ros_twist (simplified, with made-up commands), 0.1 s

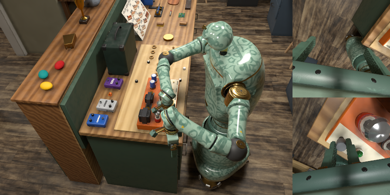R 422 144 905, 0 0 -100, 58 -82 0, 22. L 439 400 1043, 0 0 -100, 0 -100 0, 110. Base. Camera 530 1048 2079, 0 -68 -73, -99 8 -8

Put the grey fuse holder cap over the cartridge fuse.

right_twist: {linear: {x: 0.000, y: 0.000, z: 0.000}, angular: {x: 0.01, y: -0.01, z: -2.13}}
right_gripper: {position: 0.011}
left_twist: {linear: {x: 0.000, y: 0.000, z: 0.000}, angular: {x: 0.00, y: 0.00, z: 0.00}}
left_gripper: {position: 0.110}
cmd_vel: {linear: {x: 0.000, y: 0.000}, angular: {z: 0.00}}
